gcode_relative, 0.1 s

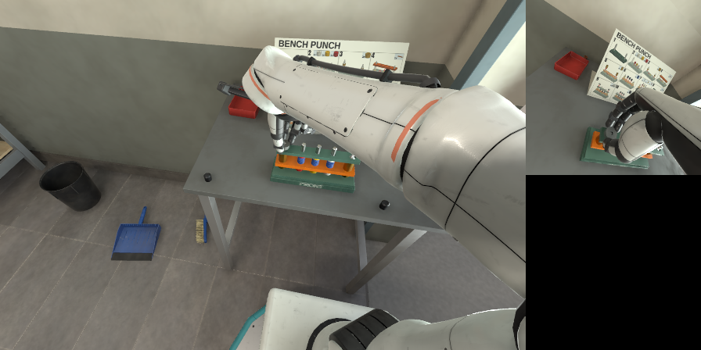R 512 208 130, 0 1 -100, 96 -28 0, 22, tips 21 45 176, 34 88 178, 9 88 178, -14 61 80, -31 60 72. Base. Camera 16 172 597, 62 12 -78, 19 -98 0

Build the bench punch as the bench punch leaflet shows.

G91 G1 X0.0 Y0.0 Z0.0 A-0.1 B0.5 C-6.4 S6.9
